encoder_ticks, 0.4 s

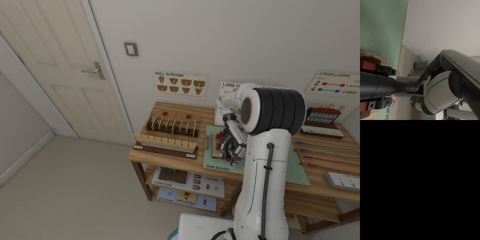R joints -1 33 96 -57 127 72, 440 -20 890, -50 33 -80, -57 -82 2, 18, tips 22 39 177, 22 95 178, 9 61 105, -14 57 94, -30 55 84. Torso joints 467. Base. Camera 23 167 1538, 71 9 -70, 13 -99 0
2032,2419,3138,1395,3489,2870,18,22,39,177,22,95,178,9,61,105,-14,57,94,-30,55,84,467,0,0,2048

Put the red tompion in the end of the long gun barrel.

2056,2412,3138,1442,3487,2935,17,21,39,177,22,95,178,9,62,105,-14,57,94,-30,55,84,467,0,0,2048
